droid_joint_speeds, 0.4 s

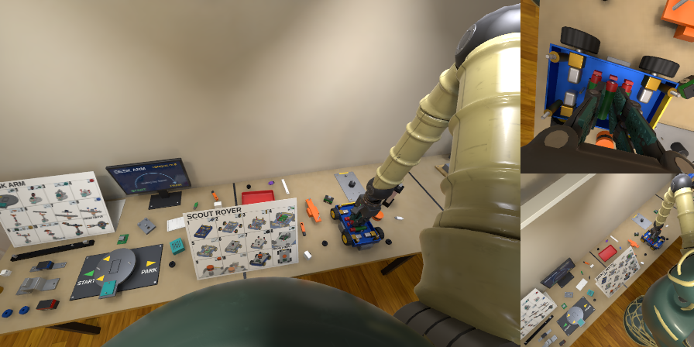R joints 120 33 -15 113 140 3 95, 517 -531 848, 0 0 -100, 100 -1 0, 17. Torso joints 827. Base. Camera 129 -15 1674, 66 -12 -74, -18 -98 0

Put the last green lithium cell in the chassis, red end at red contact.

[0.00, 0.02, 0.01, -0.01, -0.01, 0.01, -0.01, 1.00, 0.000, 0.000, 0.000, 0.000]
